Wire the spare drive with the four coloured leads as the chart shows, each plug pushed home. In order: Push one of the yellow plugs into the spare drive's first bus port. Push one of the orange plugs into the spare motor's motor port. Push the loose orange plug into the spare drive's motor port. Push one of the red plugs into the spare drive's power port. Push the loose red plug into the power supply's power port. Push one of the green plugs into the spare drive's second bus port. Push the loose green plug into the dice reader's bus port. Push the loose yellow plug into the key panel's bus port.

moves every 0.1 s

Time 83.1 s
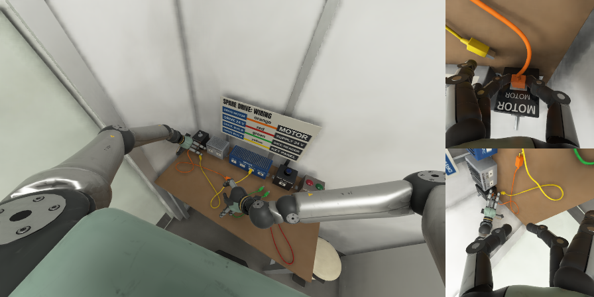C548 R505650321456565561497567426025t500477644i523602630m500519645r477602630e611571281 L454690420540584538423508564021t500518644i523422645m500480647r477422645e419583331

R502507515493503502500t500506499i500497502m500491498r500497502 L501496496t500501499m500500499
R502508517492503502500t500500501i500501499m500502501r500501499 L500492494
R502508516492504501500t500499500i500502498r500502498 L499486489t500504500i500498499m500495500r500498499
R503508515493504501500i500503498r500503498 L500481485501501500500t500501500i500492496m500498500r500492496
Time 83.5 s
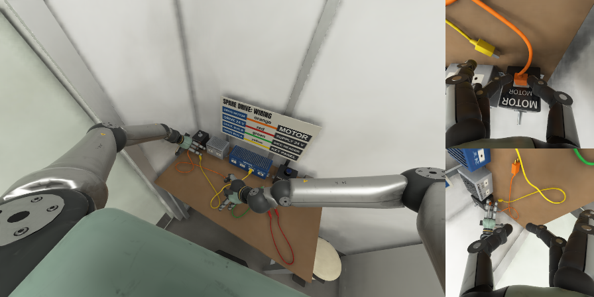C549 R506655329457572555490557419024t500478645i523599632m500519646r477599632e609570282 L454686417539584538423507564027t500523644i523421645m500478647r477421645e413579330

R502508514493503502500i500504496r500504496 L500481487501505502500m500499500
R502508515493503502500t500499500 L500485490501510506500
R503509516492504502500i500503497r500503497 L503488493503517510500i500490494r500489493
R503510517492504502500 L504489492504523512500t500500501i500488492m500501500r500487491
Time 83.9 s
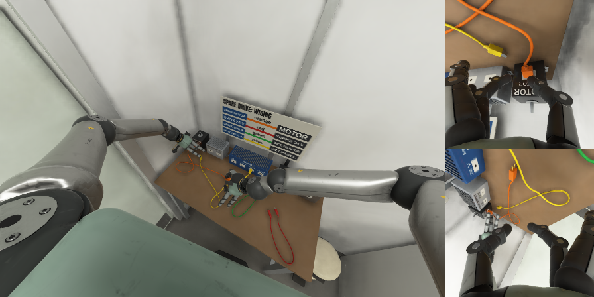C548 R507659337458576549484547413027t500477645i523602629m500521647r477602629e606571284 L455681413537587533437497578026t500522644i523411639m500478647r477411639e409572330

R502510516493503501500e488499508 L505490492504526514500i500488491r500487491
R501509516493503501500 L505490491504527515500i500490492r500490493
R502509515493503502500 L507490490504528515500i500493495r500494495
R503510514493504502500 L508492489504528515500i500496497
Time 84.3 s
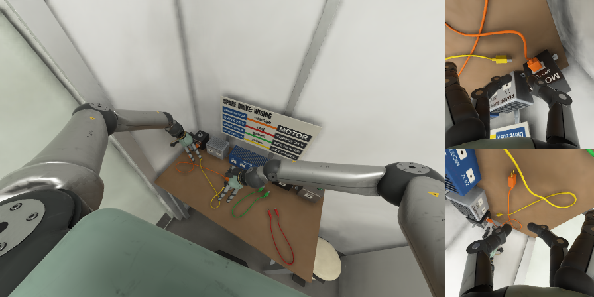C549 R508664344458580542479537409027t500477645i523603629m500521647r477603629e602572286 L457677409530592525477482596026t500522645i523398630m500479647r477400631e412565333

R503510515493504502500 L509493489504528516500i500498499r500498498
R503510515492503501500 L509494490504527516500r500496496e517493508
R503512515492503501500 L510496490504528516500i500499499r500496496e516498506
R502512513493504502500 L510500489504528515500e517500507
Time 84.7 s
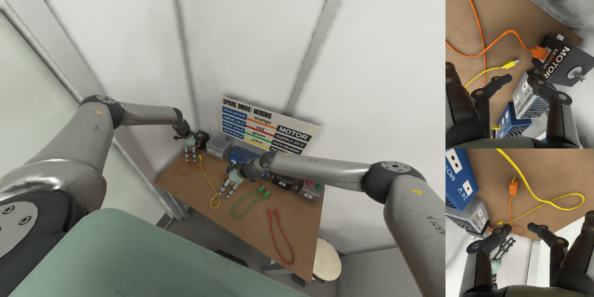C549 R508670351458584535473525407027t500477645i523603629m500521647r477603629e596574289 L460676405517596521524475594026t500522645i523398629m500479647r477400632e418561336

R502512513493504502500 L509502490504527515500r500497498e519500507
R503512513493503501500 L509504491504527515500e519501505
R502512513493503501500 L509507491504528515500r500497497e520507506
R502513512493504502500 L507509493504528515500e518511504
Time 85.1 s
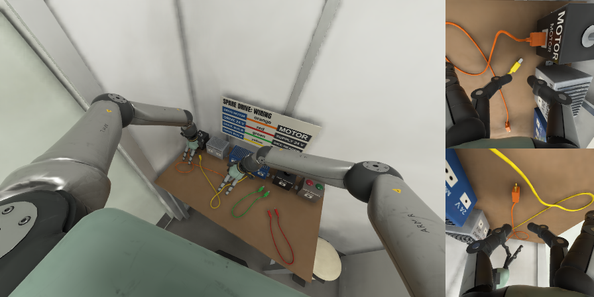C549 R509675357458586527468514406027t500477645i523603629m500521647r477603629e589577291 L464679402504597523565480573026t500522645i523397629m500479647r477398630e424561338

R502513511493504502500 L506510495505527515500e515514502
R502514510493503501500 L505511495505527515500e516512502
R500513507494503501500 L504510496504525514500e516510502
R500512504495503501500 L502508497504521512500e512509501
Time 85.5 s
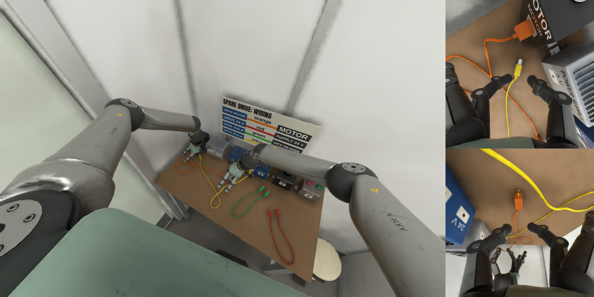C549 R509682361457588520463503407027t500477645i523603629m500521647r477603629e580580292 L465684401493595530591494541026t500522645i523397629m500479647r477397629e429565339

R501509502496502501500 L501506497503515508500
R501505500497501501500 L501503498502510505500
R500502498499501500500 L501500499501505503500
R501500498
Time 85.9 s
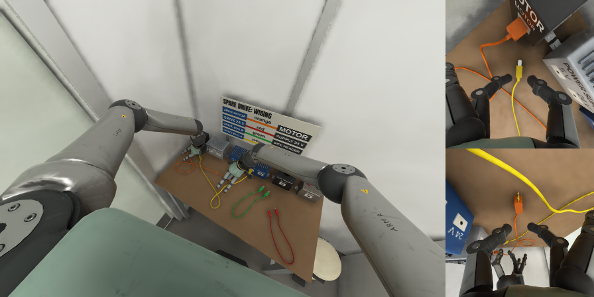C549 R509684361457588518461500408027t500477645i523603629m500521647r477603629e576582293 L465686401491594533596500528026t500522645i523397629m500479647r477397629e431566339

hold
hold
R504511497 L500510499
R506523496 L499521499
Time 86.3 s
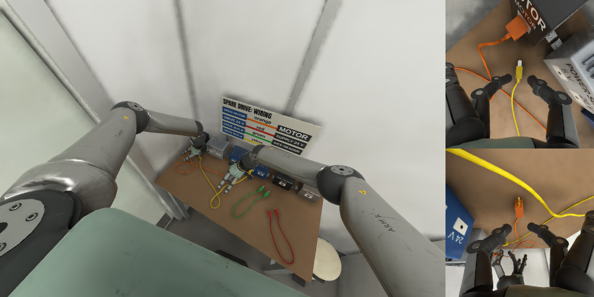C549 R510688361457588518461500408027t500477645i523603629m500521647r477603629e575583293 L465689401491594533596500528026t500522645i523397629m500479647r477397629e432567339

R506524495 L499523499
R505518496t500501500m500498500 L501517499t500498500m500502500
R505511496t500504500m500495500 L501510498t500495500m500505500
R504505496 L501505498m500505500e503510497
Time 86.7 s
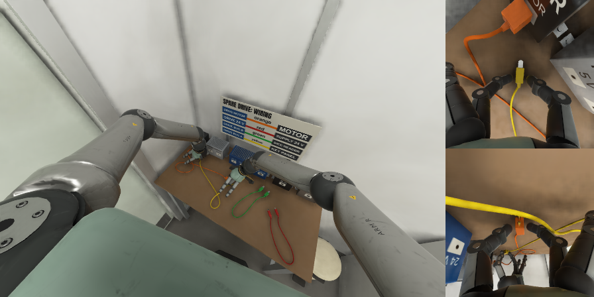C549 R512695360457588518461500408023t500478645i523603629m500519647r477603629e572588291 L465696401491594533596500528021t500520645i523397629m500481647r477397629e436574338

Rt500504500m500495500 Lt500495500m500505500
Rt500504500m500495500 Lt500495500m500505500
Rt500504500m500495500 Lt500495500m500505500
Rt500504500m500495500 Lt500495500m500505500
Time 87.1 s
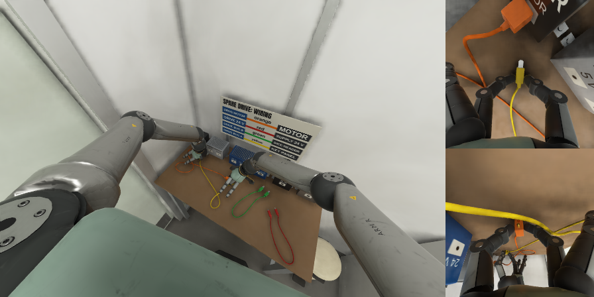C549 R512696360457588518461500408013t500483645i523603629m500514647r477603629e573589291 L465696401491594533596500528012t500515645i523397629m500486647r477397629e435575338

Rt500504501m500495500 Lt500496498m500507497r500501501
Rt500505499i500499501m500491497r500499501 Lt500486494i500505504m500523489r500505504
Rt500516493i500496504m500475487r500496504 Lt500477488i500506505m500535478r500506505
Rt500526486i500494505m500462475r500494505 Lt500474485i500506505m500538474r500506505
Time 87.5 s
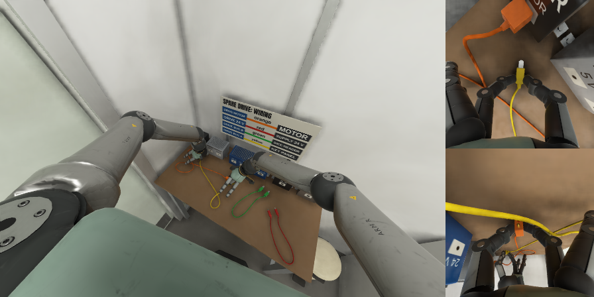C549 R512695360457588518461500408010t500484645i523602630m500512647r477602630e573589291 L465696401491594533596500528008t500514645i523401632m500488646r477401632e435575338

Rt500528484i500494505m500459472r500494505 Lt500474485i500506505m500538474r500506505
Rt500527485i500494505m500460473r500494505 Li500506505m500538475r500506505
Rt500526486i500494505r500494505 Lt500475486i500507505r500507505
R500498497i500493505r500493505 Li500507504r500507504
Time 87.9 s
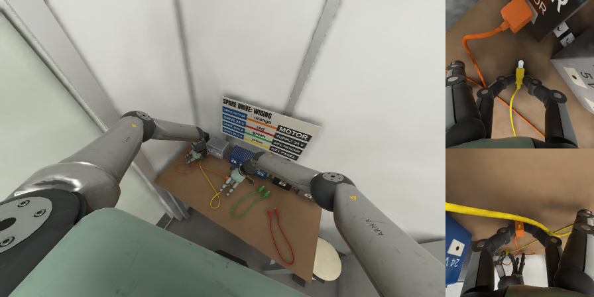C549 R512696360457588518461500408008t500486644i523594636m500511646r477594636e573589291 L465696401491594533596500528007t500513644i523409638m500488646r477409638e435575338

Li500507504r500507504
Li500507504r500507504
Ri500496503r500495503 Li500507504r500507504
Ri500495503r500495503 Li500507504r500507504
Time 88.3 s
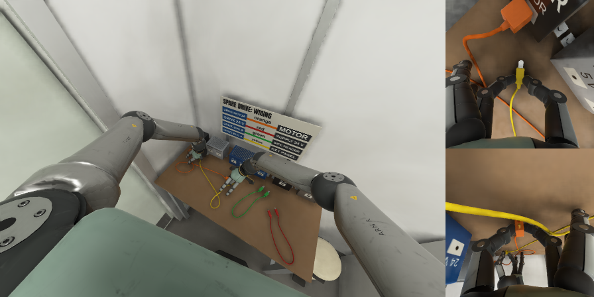C549 R512695360457588518461500408008t500486644i523589640m500511646r477588640e573589291 L465696401491594533596500528007t500513644i523417643m500488646r477417643e435575338

L500496498
Ri500499500r500496502 L500492498
Ri500499500 L500485499
Ri500498501r500497501 L500477498
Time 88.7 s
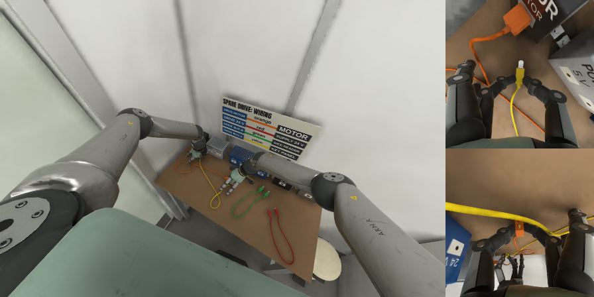C549 R512695360457588518461500408008t500486644i523585642m500511646r477583643e573589290 L465692401491594533596500528007t500513644i523420645m500488646r477420645e434573338

Ri500496502r500497501 L498475492
L496478481
Ri500497501r500496502 L494485472500497500500
L494490469500492500500
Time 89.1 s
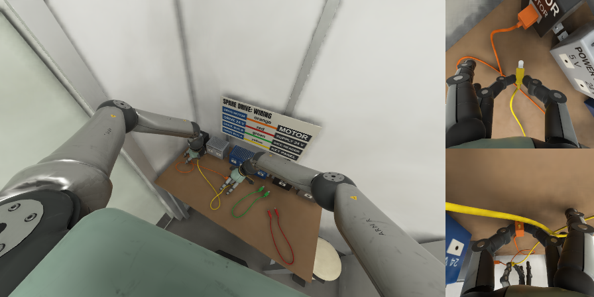C549 R512695360457588518461500408008t500486644i523581644m500511646r477580644e573589291 L463684394490594533595499530007t500513644i523420645m500488646r477420645e425566338

Ri500497501 L494495467500486501500
L494497467500480501500
L494499467500475501500
L494500467500472502500
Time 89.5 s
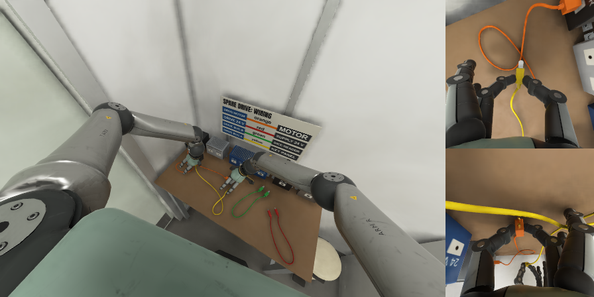C549 R512695360457588518461500408008t500486644i523579644m500511646r477578645e573589291 L459683378479594528580500561007t500513644i523421645m500488646r477420645e422567337

L494501467500471502500e513509502
L493501467500471502500
L493501467500471502500
L494502467500471501500
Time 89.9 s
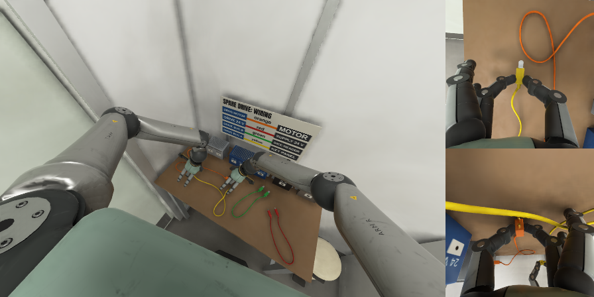C549 R512695360457588518461500408008t500486644i523579644m500511646r477578645e573589291 L456684364467593516546501589007t500513644i523421645m500488646r477420645e425571337

L495504466500472501500e511504502
L494505466500475502500e512497504
L494507468500481501500e508500502
L494512470499487501500e503506499
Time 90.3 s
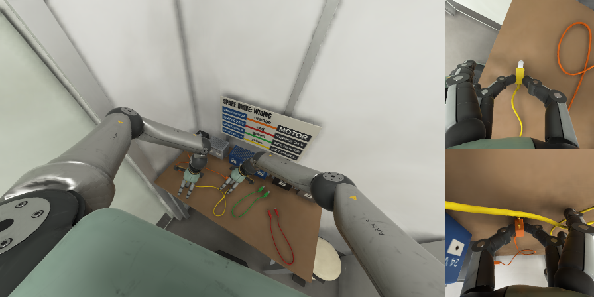C549 R512695360457588518461500408008t500486644i523579644m500511646r477578645e573589291 L453688349462592504514502599007t500513644i523421645m500488646r477420645e427571337

L496516476499492501500
L499518488
L500515497
L500511500
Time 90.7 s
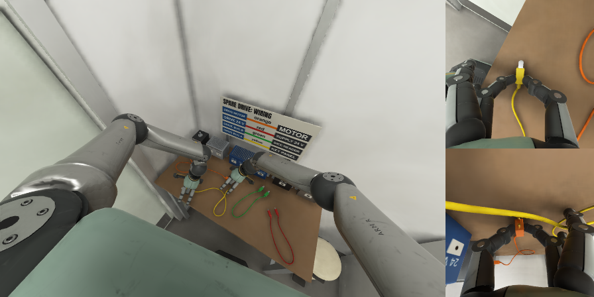C549 R512695360457588518461500408008t500486644i523579644m500511646r477578645e573589291 L452695345461592501509502600007t500513644i523421645m500488646r477420645e429576336

R499498499 L501506500t500487494m500522490
R496495500 L501501499t500501500m500501500
R493491501 Lm500499500
R491487502
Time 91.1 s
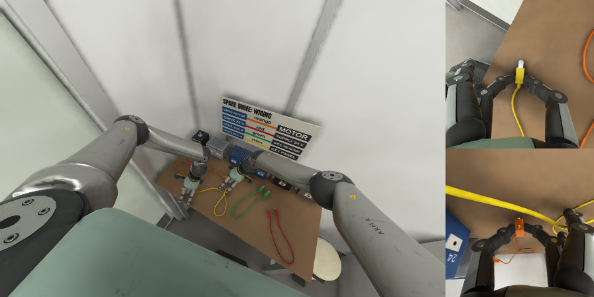C549 R510693360457588518461500408008t500486644i523579644m500511646r477578645e572588291 L452696345461592501509503600011t500515644i523421645m500486647r477420645e430577336

R492479502 L501497499t500500499m500500499
R494470501 L503494499t500501499m500500499
R497470499 L505488499t500505500i500498499m500496499r500499499
R499475498 L509480499t500509501i500488493m500493500r500488493
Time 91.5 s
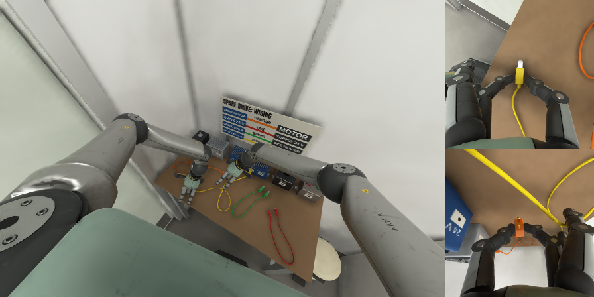C549 R507682361457588518461500408008t500486644i523578645m500511646r477578645e576582293 L454693345461592502509502600016t500517644i523420644m500484646r477420644e430576336

R497479496502498500500 L510475500499498498500t500505501i500487493m500496500r500487493
R495481495506495500500 L510472503497495494500t500506501i500487492m500495501r500485491
R493482494511489500500 L509470507495491489500t500507500i500489492m500494500r500489492e482473502
R493483493517483500500 L509470508492487484500t500507500i500495496m500493500r500494495e473472498
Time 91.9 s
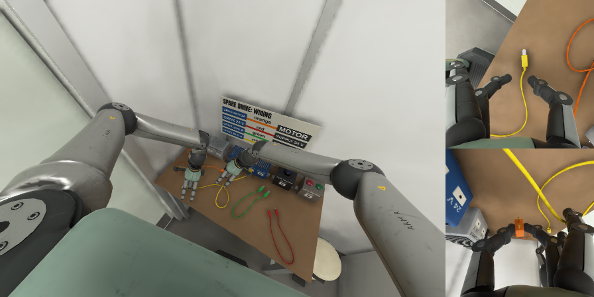C549 R505674360455586524473512405008t500486644i523578645m500511646r477578645e582578293 L458680348473596493500507600030t500524645i523406636m500477647r477404635e424567337

R493484491521480500500 L509471509490485481500i500495496r500494494e467482492
R492484491523478500500 L510472510489483479500r500493494e464488487
R490485490524477500500e517492496 L511472512489482477500i500496497r500494495e468492486
R489486490524477500500 L512472512489482477500i500496497r500495495e472497486
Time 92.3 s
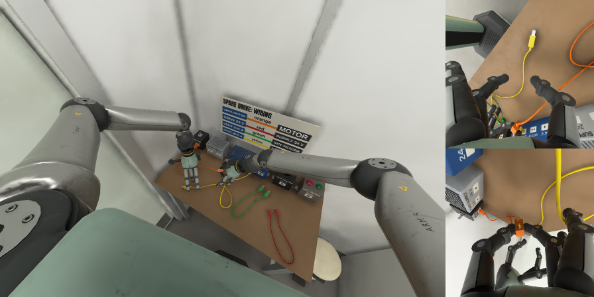C549 R501668357447577534501541409008t500486644i523578645m500511646r477578645e591574291 L463670351504597476482524595037t500528645i523403634m500473646r477400632e409561333

R489488490522479501500 L513473512489482477500i500496497e477503487
R490490490520481501500 L515476511489483477500i500496496r500498498
R493492492516485500500 L517479510489483478500r500496496
R495494495511489500500 L521482508488482478500r500496496
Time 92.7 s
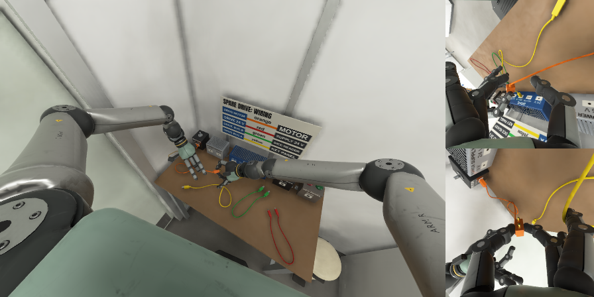C549 R497664354436566539524565428008t500486644i523578645m500511646r477578645e595573290 L470659357542584467471547583038t500528645i523399630m500473646r477400632e400562327

R497496497506493500500 L523489505489483478500
L523497500491485480500r500496496
R500499498501500501500 L519503497493488485500r500496496
L513505496495491490500
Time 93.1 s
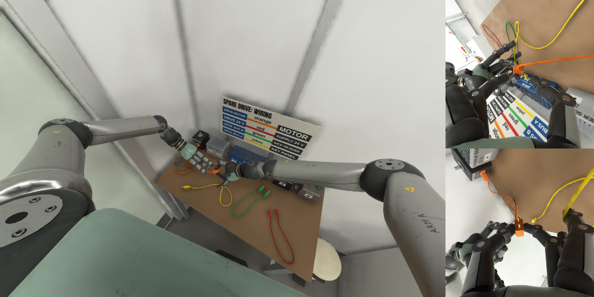C549 R496663354434564539528569434008t500486644i523578645m500511646r477578645e595573290 L480657358571563469470567568038t500528645i523398629m500473646r477401632e396570322

L507504496497495494500
L503501497499498497500
hold
hold
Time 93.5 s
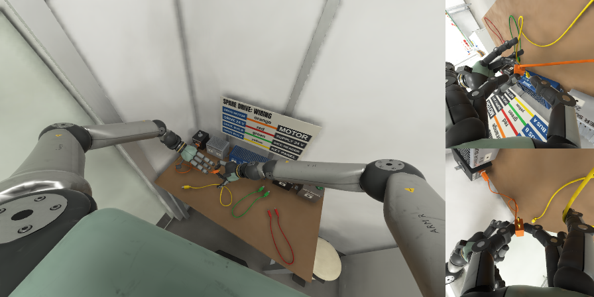C549 R496663354434564539528570434008t500486644i523578645m500511646r477578645e595573290 L482658358576558470471571565038t500528645i523398629m500473646r477401632e395572321

L501500498
hold
hold
hold
L502500498
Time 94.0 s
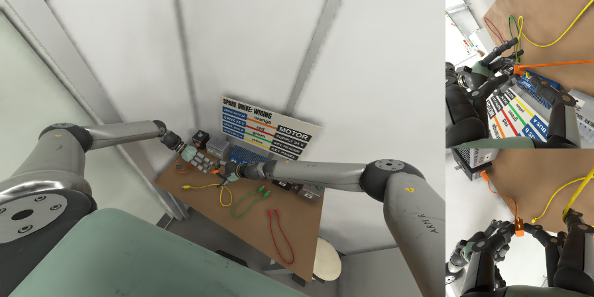C549 R496663354434564539528570434008t500486644i523578645m500511646r477578645e595573290 L482658358576558471471570565038t500528645i523398629m500473646r477401632e395572321

hold
hold
hold
L510505496502503498500
L519511493503506496500
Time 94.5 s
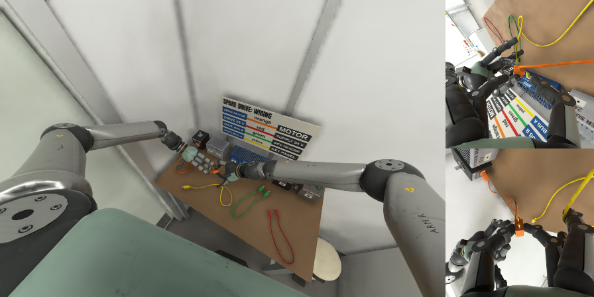C548 R496663354434564539528570434008t500486644i523578645m500511646r477578645e595573290 L484659357576558470473570566038t500528645i523398629m500473646r477401632e396573321

L519512492
L514509494t500499500m500501500r500497497
L509506495t500496500m500505500
L505503496
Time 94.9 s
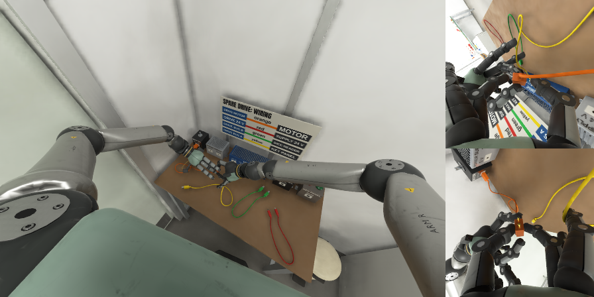C549 R496663354434564539528570434008t500486644i523578645m500511646r477578645e595573289 L490663355576556468477570568037t500528645i523398629m500473646r477401632e400577323

Lt500496500
L501499498t500496500m500505500
Lt500496500
Lt500496500m500504500
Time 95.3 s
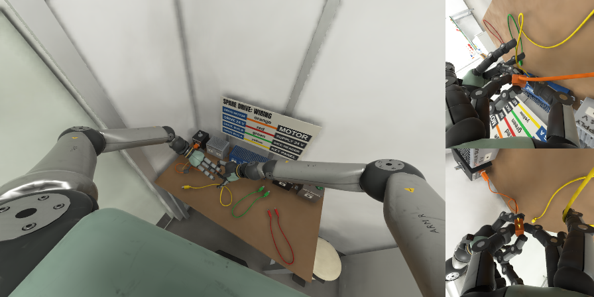C549 R496663354434564539528570434008t500486644i523578645m500511646r477578645e595573290 L491664355576557468477570568027t500523645i523398629m500479646r477401633e400577323

Lt500496500m500505500
Lt500496500m500500501
Lt500499500m500499500
Lt500491497i500502502m500516494r500498498
